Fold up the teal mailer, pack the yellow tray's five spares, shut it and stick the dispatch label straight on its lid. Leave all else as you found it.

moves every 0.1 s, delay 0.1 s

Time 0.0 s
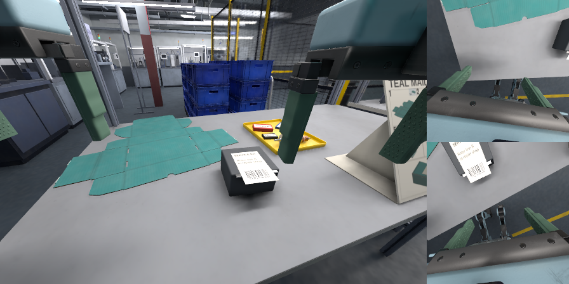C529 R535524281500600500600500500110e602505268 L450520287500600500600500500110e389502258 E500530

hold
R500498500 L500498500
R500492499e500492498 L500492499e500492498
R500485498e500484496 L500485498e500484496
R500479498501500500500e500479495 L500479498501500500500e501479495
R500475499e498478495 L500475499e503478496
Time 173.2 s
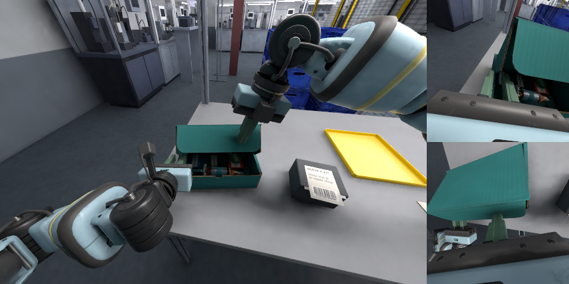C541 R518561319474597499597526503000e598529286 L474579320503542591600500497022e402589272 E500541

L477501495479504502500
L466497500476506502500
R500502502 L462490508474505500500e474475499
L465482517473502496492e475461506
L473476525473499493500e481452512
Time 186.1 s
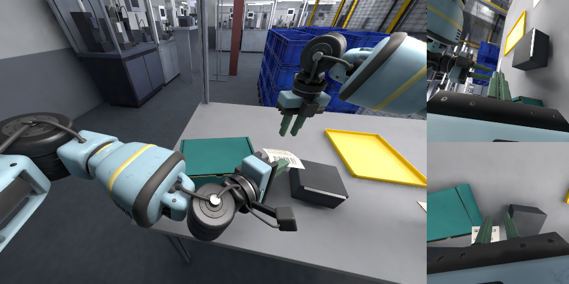C541 R558569336500600500600500506025e609530280 L540566305580513558497598482000e426542294 E500541

L449496524503492500500e454501487
L450496521503492499500e455500485
L451496518504492499500e459500483
L454498514504492500500e461503482
L461500511503494500500e469502483
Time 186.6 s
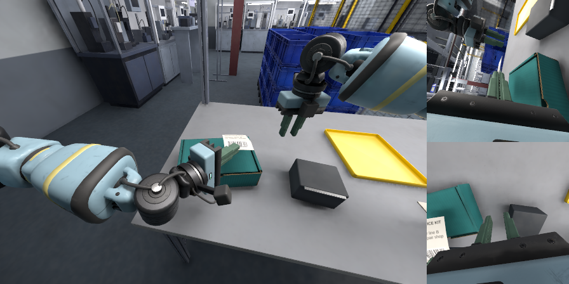C541 R558569336500600500600500506025e609530280 L513564317571508570500599489000e401542287 E500541

L470503508502495499500
L483502504
hold
hold
hold
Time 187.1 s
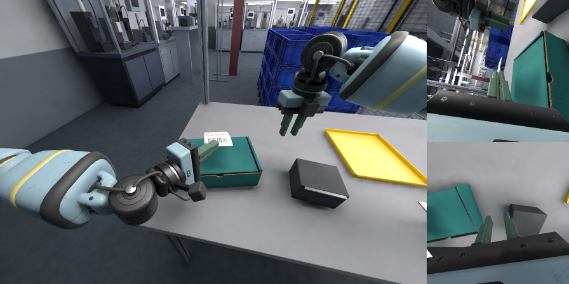C541 R558568336500600500600500506025e609530280 L502564319567506574501600491000e390543281 E500541

R477502502 L502516503500499501500
R454503505 L503530504
R444504507 L501530504497499500500e505518502
R445503507 L499523502494499499500e503507501
R447502505 L500519500493500499500e499506499
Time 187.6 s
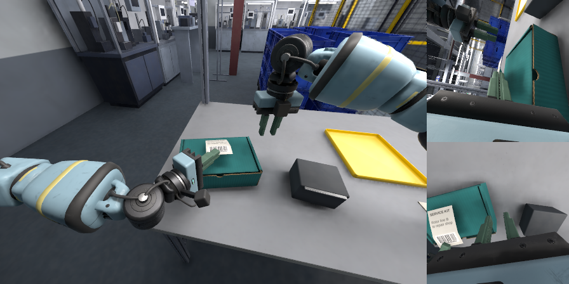C541 R539570338500600499600500506025e598530286 L503574321565508575501599488000e392550281 E500541

R447502503 L500518499493500500500e499506499
R447501504 L499514500494500500500
R447502505 L499510500495500500500
R451512505 L499505501
R459523504 L500502500
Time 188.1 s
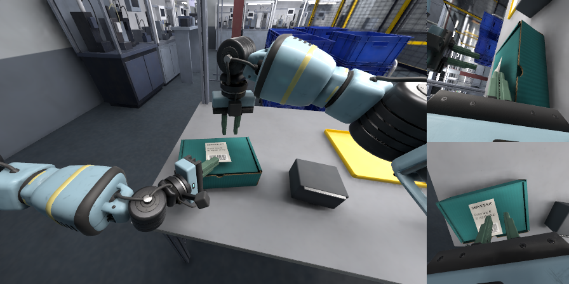C541 R508573341501600499600499506025e568530294 L502582321565516574502597477000e392553281 E500541

R476530503
R492530501
R501525500
R501517500
R500509500500499500500
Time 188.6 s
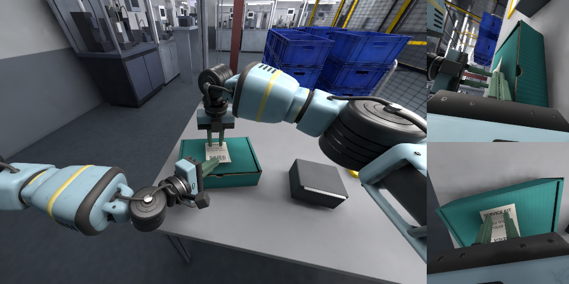C541 R502586342500600500600500506025e562536295 L502583321566516574501597477000e392553281 E500541

R500505500
hold
hold
L500500500500500500514
L500500500500500500509
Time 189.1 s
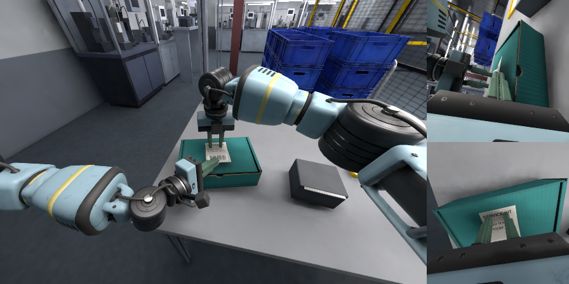C541 R502587342500600500600500507025e563537295 L502583321566516574502597478000e392553281 E500541

hold
hold
L500500496
L501500489
L501500484
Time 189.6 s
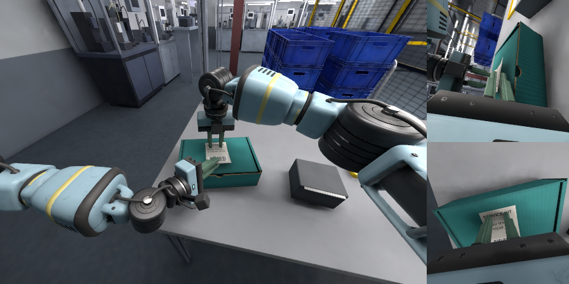C541 R502587342500600500600500507025e563537295 L503582319566516574502597478009e392553281 E500541

L502500483
R500501500 L494498487e495498497
R501496500 L480494493e480491488
R501491495 L469489502500500500507e469487479
R500489486 L467487509e467485475
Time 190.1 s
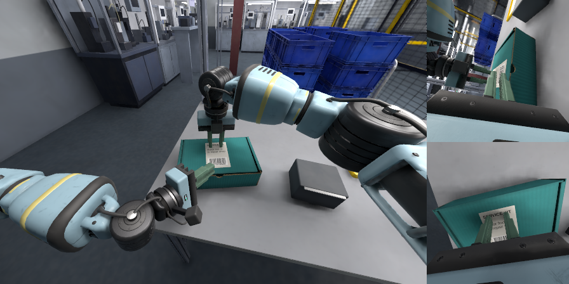C541 R502585341500600500600500507025e563536294 L495580313565516574502597477011e385551276 E500541

R501494480 L469486516500500500518e470483475
R502501478 L471486523e474485476
R502509483 L471486527500500500513e478487477
R501513493 L470484527e481486478
R500512499 L469484528500500500513e483487479
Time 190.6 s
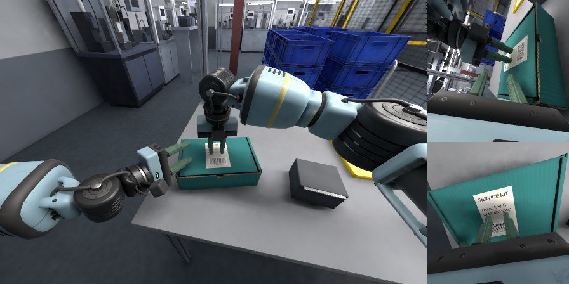C541 R503586333500600500600500507025e569536294 L481573324566516574502597478042e373545266 E500541

R499508500 L470486529e488490483
L477490523e493493489
L489496511
R499503500
R499497500
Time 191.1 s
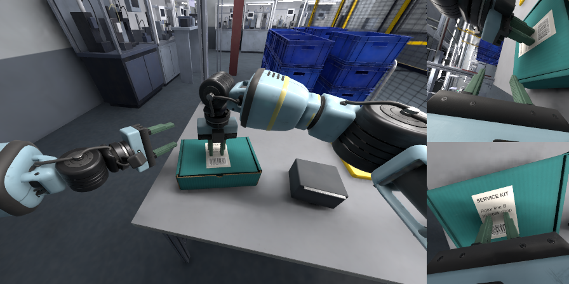C541 R502587333501600500600499507025e569537295 L469567334566516574502597477055e367540258 E500541

R499492495
R500490486
R502495479
R503501477
R502508483
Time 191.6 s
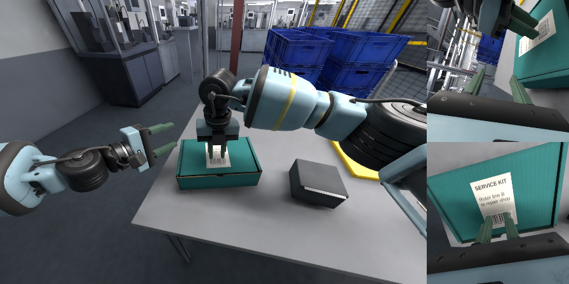C541 R503584326500600500600500507025e572536294 L470567334566516574502597478055e368540258 E500541

R501513493
R500513500
R500508501e500500500 L500500501
R501508501
hold
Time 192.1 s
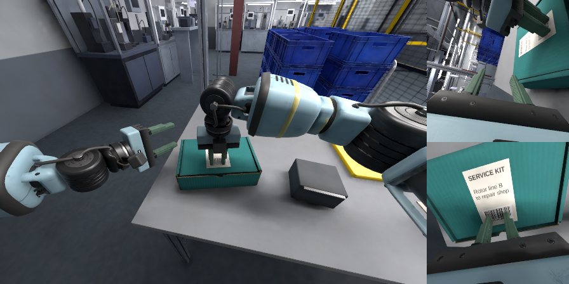C541 R503587323500600500600500507025e574537294 L470567334566516574502597478055e368540259 E500541

hold
L500501501
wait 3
R504487502
R510467502499500500511
R523462501
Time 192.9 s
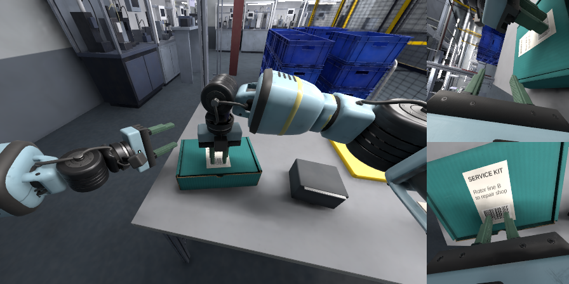C541 R504583323501600500600499507025e575536293 L470568334566516574502597477055e368540258 E500541

R537473498500500500520
R545482498
R546486496500500500510
R546487496
R547487497500500500509
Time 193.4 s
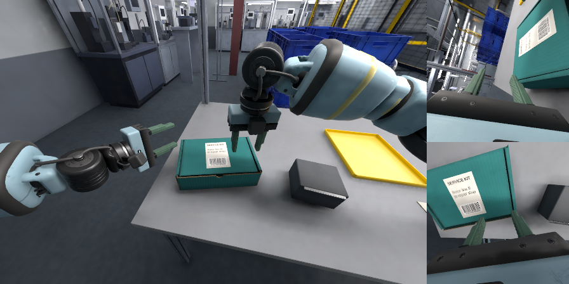C541 R525571322500600500600500507056e591530289 L470567334566516574502597477055e368540258 E500541

R547488497e536497481
R543491497e532497481
R527495498499500499500e519499488
Re504499497
hold
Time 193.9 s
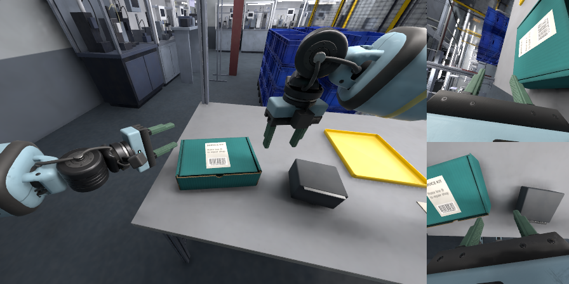C541 R545566321500600500600500507065e608529280 L470567334566516574502597478055e368540258 E500541

R499500500
hold
hold
hold
hold
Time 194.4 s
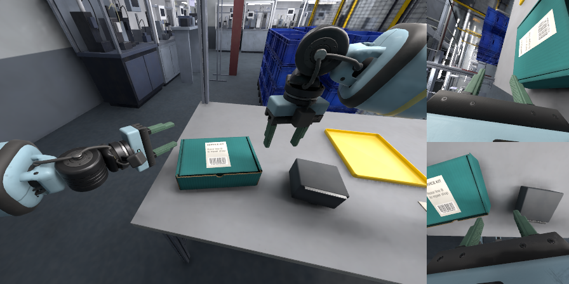C541 R545565320500600500600500507065e608528280 L470567334566516574502597478055e368540258 E500541

hold
hold
hold
hold
hold
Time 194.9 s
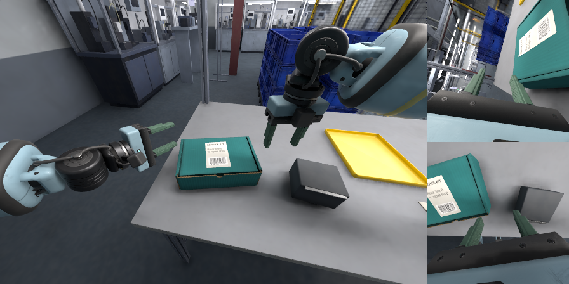C541 R545565320500600500600500507065e608528280 L470567334566516574502597477055e368540258 E500541

done
